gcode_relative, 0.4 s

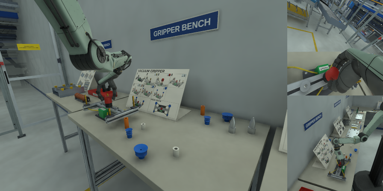R 598 159 971, 1 0 -100, -23 97 0, 50, tips 19 21 148, 30 90 150, 9 90 150, -13 48 79. Base. Camera -126 -319 1193, 92 31 -26, 30 -95 -7

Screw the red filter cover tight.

G91 G1 X-0.2 Y-0.6 Z0.3 A-0.2 B0.1 C25.9 S49.9
